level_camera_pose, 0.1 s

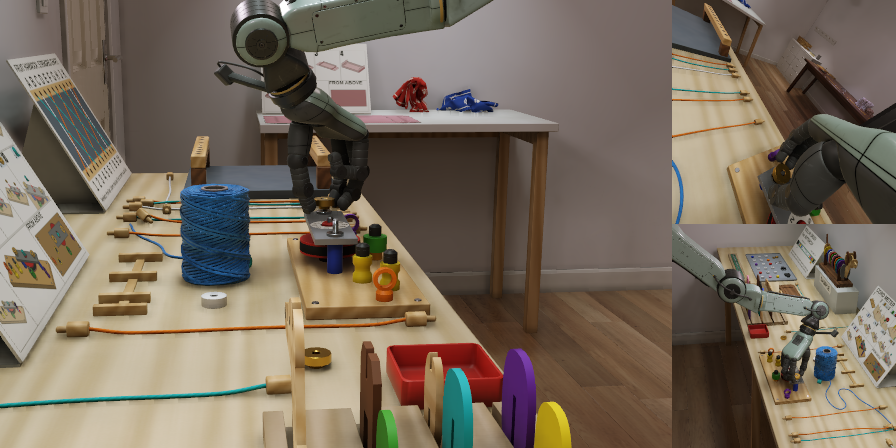R -15 233 1242, 0 100 1, 76 0 65, 34, tips 20 29 148, 30 83 150, 8 82 150, -13 48 80. Camera 318, 0 21 98, 100 -1 0
R496558561500600501576500565034t500500500i500500500m500500500r500500500

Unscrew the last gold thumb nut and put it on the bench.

R496558561500600501576500565021t500509500i500494500m500495500
